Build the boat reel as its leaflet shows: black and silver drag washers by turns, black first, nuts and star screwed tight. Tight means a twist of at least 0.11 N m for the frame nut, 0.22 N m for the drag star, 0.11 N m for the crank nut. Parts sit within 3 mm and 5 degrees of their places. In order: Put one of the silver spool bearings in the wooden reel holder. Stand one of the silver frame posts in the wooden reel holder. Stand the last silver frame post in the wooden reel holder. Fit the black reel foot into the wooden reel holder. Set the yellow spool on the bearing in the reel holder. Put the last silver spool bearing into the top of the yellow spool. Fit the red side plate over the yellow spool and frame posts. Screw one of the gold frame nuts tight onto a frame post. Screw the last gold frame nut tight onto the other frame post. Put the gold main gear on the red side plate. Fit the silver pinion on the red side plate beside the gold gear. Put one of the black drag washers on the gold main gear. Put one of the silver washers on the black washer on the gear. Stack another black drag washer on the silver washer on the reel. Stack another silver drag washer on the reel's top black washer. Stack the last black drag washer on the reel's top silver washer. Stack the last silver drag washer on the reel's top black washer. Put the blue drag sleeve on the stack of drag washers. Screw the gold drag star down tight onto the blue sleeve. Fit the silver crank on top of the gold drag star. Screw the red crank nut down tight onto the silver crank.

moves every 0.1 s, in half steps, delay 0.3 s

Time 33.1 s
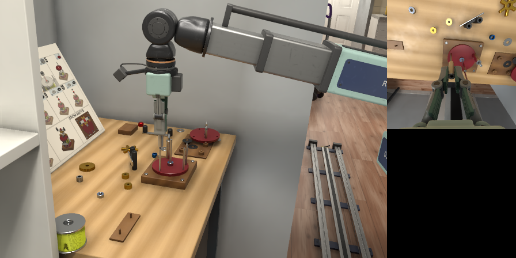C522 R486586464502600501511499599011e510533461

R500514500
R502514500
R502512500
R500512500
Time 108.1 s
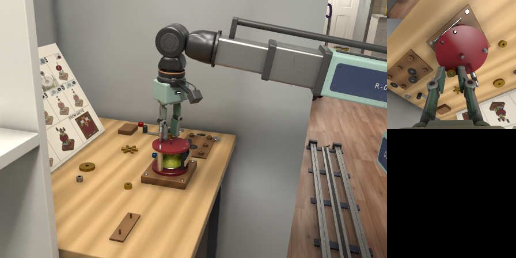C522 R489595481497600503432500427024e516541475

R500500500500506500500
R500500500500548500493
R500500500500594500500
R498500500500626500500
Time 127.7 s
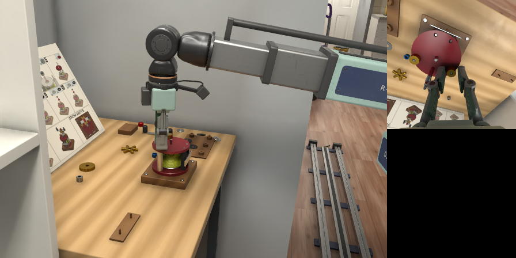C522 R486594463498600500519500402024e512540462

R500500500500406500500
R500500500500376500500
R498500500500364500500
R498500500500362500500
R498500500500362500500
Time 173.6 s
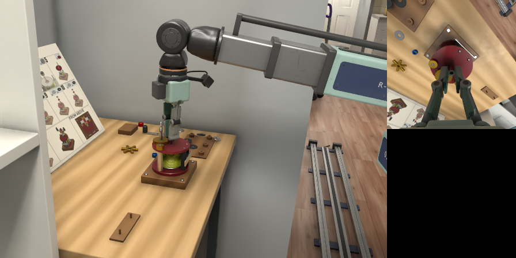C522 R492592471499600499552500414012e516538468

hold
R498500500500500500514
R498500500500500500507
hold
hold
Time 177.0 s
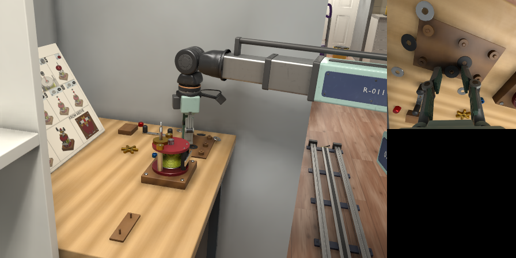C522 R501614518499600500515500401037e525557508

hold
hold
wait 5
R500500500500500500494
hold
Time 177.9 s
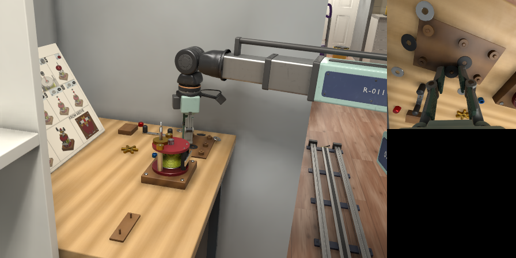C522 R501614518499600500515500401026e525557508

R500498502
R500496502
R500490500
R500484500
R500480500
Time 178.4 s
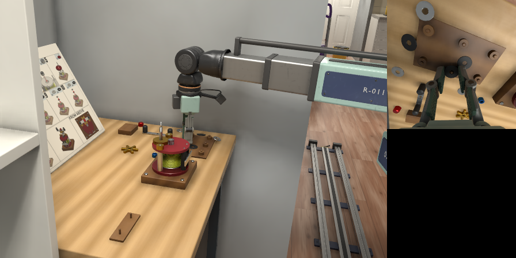C522 R501614518499600500515500401026e525557508

hold
hold
hold
R500500500
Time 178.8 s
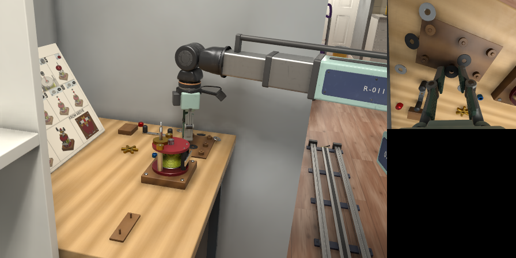C522 R501611518499600500515500401026e525555508

hold
R498496498
R494480487
R489460470500498500500
R481440448500496500500
R475428431500494500500
R474424418498492500500
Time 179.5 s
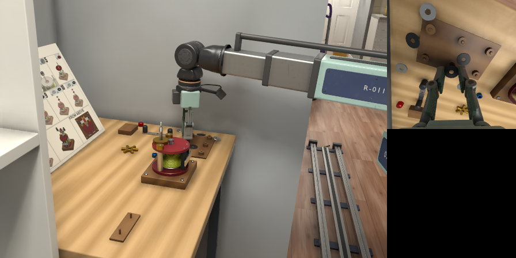C522 R501609518499600500515500401026e524553508

R471422412498492500500
R469424409498492500500
R466428405498490500500
R464432402500490500500
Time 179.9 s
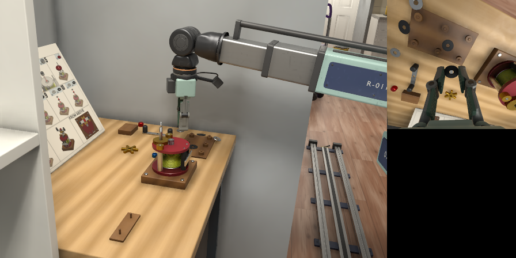C522 R497598507499600500518500402026e521543498

R465440399500492500500
R466454401498492500500
R469472409498494500500
R477496435498494500500
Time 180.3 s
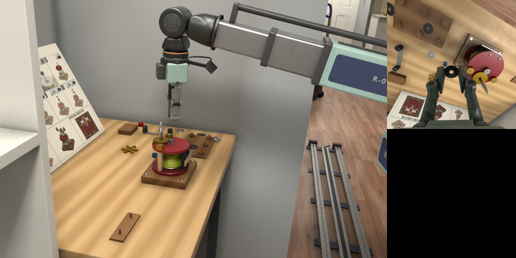C522 R491585490499600500524500403026e515532485

R486516463
R495518485
hold
hold
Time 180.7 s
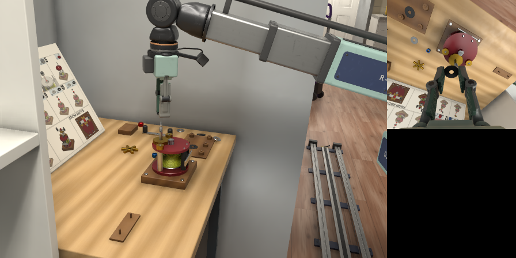C522 R485578474500600500528500404026e510527471

hold
hold
R500502502
R502502500500500502500
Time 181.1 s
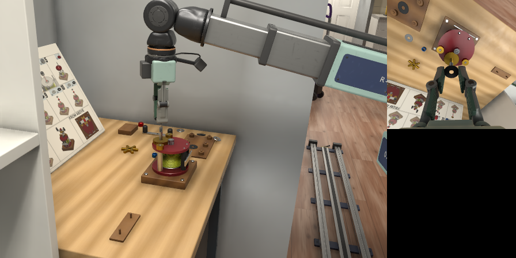C522 R485581472499600499528499404026e509529470

R504502501
hold
R500504500
R498508500
R500510500
R502512502
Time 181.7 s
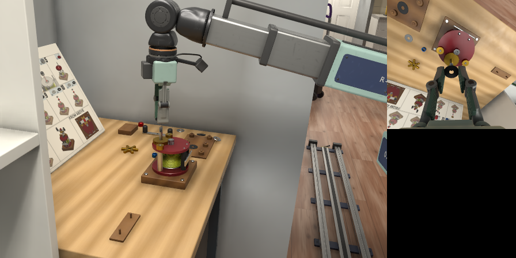C522 R485581473499600499528499404026e510529470

R502512502
R500514500
R498514498
R500512498
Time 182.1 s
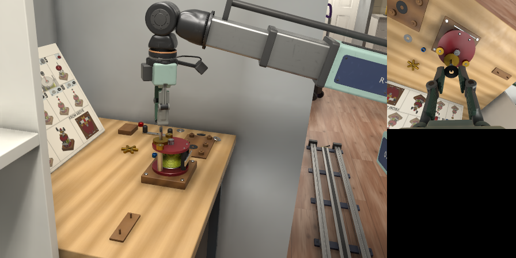C522 R485583473499600499528499404026e510530470

R500508498
R502506500
R500506500
R500506500
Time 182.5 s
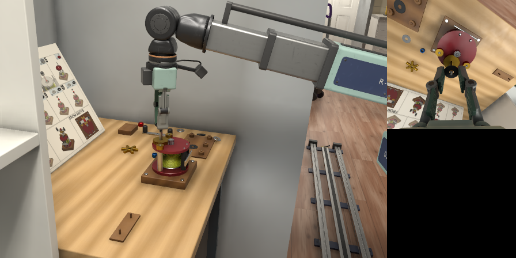C522 R485585473499600499528499404026e510532470

R500506500
R500506500
R500508500
R500510500
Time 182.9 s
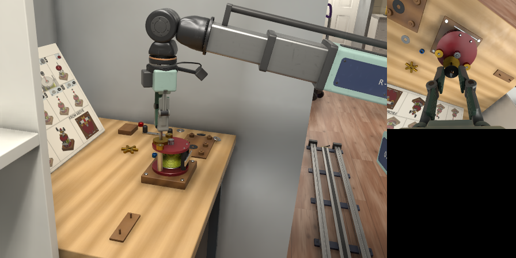C522 R485586473499600499528499404026e510533470

R500512500
R500514500
R502514500
R502514500
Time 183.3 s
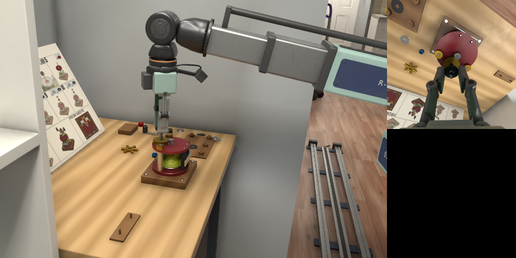C522 R485587473499600499528499404026e510534470

R502514500
R502514500
R502514500
R502512500
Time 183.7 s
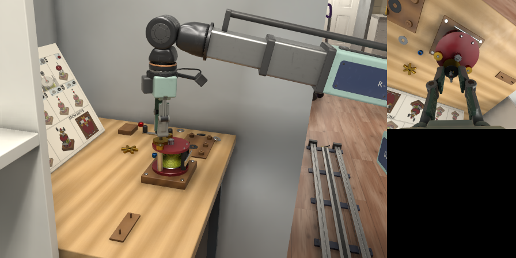C522 R485590473498600499528499404026e511536470

R502510500
hold
hold
hold
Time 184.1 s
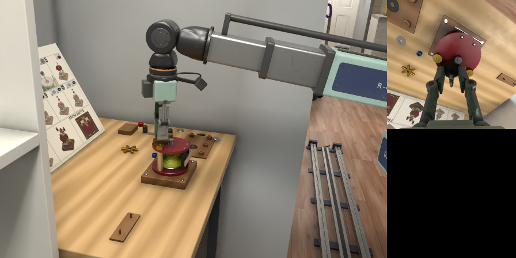C522 R485592473498600499528499404026e511538470

R502500500500500500515
R502500500500500500506
hold
R500500500
hold
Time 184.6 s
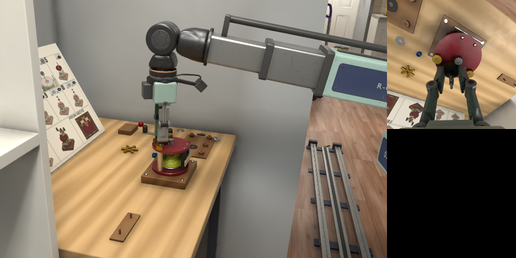C522 R485593473498600499528499404026e511539470

hold
R500496500
R500478500
R500454500
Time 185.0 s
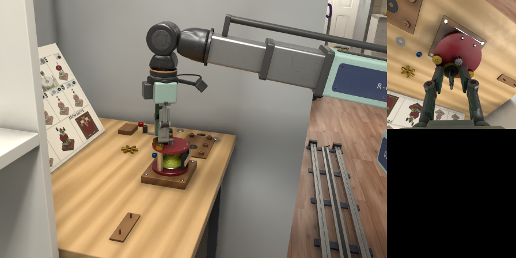C522 R485593473498600499528499404032e511539470

R503430507500502500500
R509424520500504500500
R532452552500508498500
R555490583500514498500
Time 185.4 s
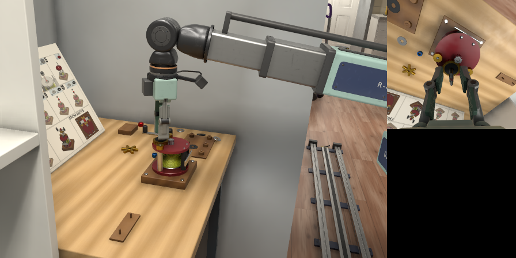C522 R485590473498600499528499404032e511536470

R574524602500518498500
R579542605500520500500
R578554603500520500500
R574560600502520500500
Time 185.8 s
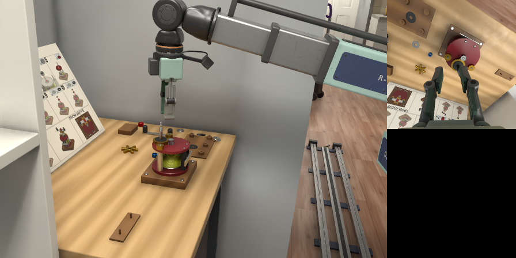C522 R490580480499600499524499403032e515528476

R572566600502520498500
R570566599502520498500
R568568599500520498500
R566566599500520500500
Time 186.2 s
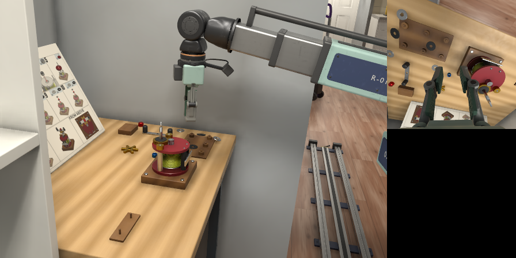C522 R504589499499600499512499401032e528536492

R563564594502518500500
R558560585502516498500
R547550567502512498500
R534538549502510498500
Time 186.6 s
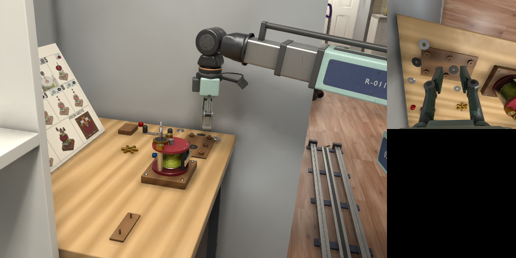C522 R516601516499600499499499400032e539546506

R520522528
R508510512500502500500
hold
hold
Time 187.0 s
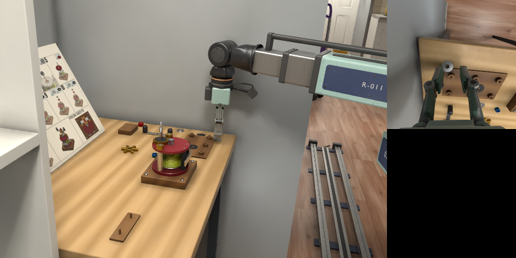C522 R525611529499600500491500400032e547554516

hold
R502506500500488500500
R502514500500480500500
R502522500500480500500
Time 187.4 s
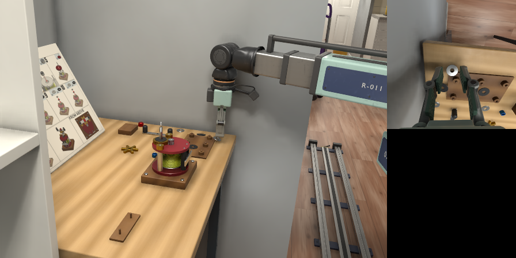C522 R526612531499600500490499400032e548555517

R502524500
R502522500
R502516500
hold
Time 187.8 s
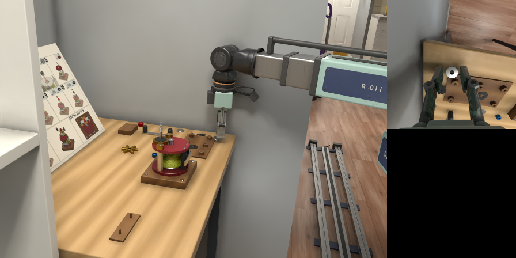C522 R527614531499600499499499400032e548557517

hold
R500502500500500500487
hold
hold
